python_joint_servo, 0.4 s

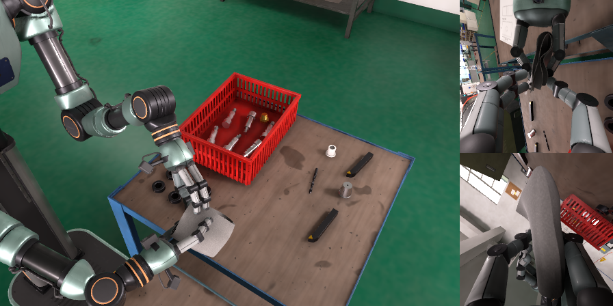R joints 44 -12 31 88 -66 126, 664 117 1097, 24 97 0, -76 19 -62, 2, tips 0 -11 147, 12 9 148, -12 7 148. L joints 21 -7 107 12 -84 -15, 638 131 1126, 66 -32 -68, -66 17 -73, 28, tips 0 25 145, 12 -22 147, -12 -20 147. Torso joints 856. Camera 964 -227 1788, -38 57 -72, 83 55 0
right.servo_j([0.775, -0.212, 0.540, 1.529, -1.152, 2.205])
right.gripper.move(0.002)
right.move_thumb(0.000, -0.011, 0.147)
right.move_index(0.012, 0.009, 0.148)
right.move_middle(-0.012, 0.007, 0.148)
left.servo_j([0.359, -0.128, 1.866, 0.206, -1.463, -0.253])
left.gripper.move(0.028)
left.move_thumb(0.000, 0.025, 0.145)
left.move_index(0.012, -0.022, 0.147)
left.move_middle(-0.012, -0.020, 0.147)
torso.move(0.856)

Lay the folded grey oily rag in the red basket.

right.gripper.move(0.000)
right.move_thumb(0.000, 0.007, 0.138)
right.move_index(0.012, -0.007, 0.141)
right.move_middle(-0.012, -0.006, 0.141)
left.gripper.move(0.015)
left.move_thumb(0.000, 0.018, 0.146)
left.move_index(0.012, -0.014, 0.147)
left.move_middle(-0.012, -0.010, 0.147)
